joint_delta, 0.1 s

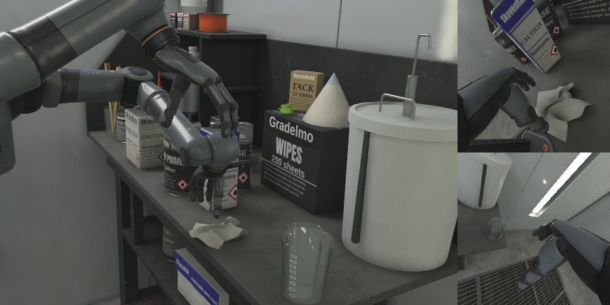R joints 96 37 -52 77 -116 96 -126, 595 38 401, 0 0 -100, 100 0 0, 96, tips 17 -13 122, 29 106 123, 6 107 125, -18 107 121. L joints 63 70 -76 100 79 -111 170, 514 382 93, -2 1 -100, 59 -81 -2, 83, tips 16 3 124, 28 -96 125, 6 -97 124, -17 -97 121. Torso joints 825. Camera 857 -715 598, -25 92 -30, 96 27 3

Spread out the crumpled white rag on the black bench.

R500500500500500500500500 L494496497497494507500499t500499500i500501500m500500500r500501500
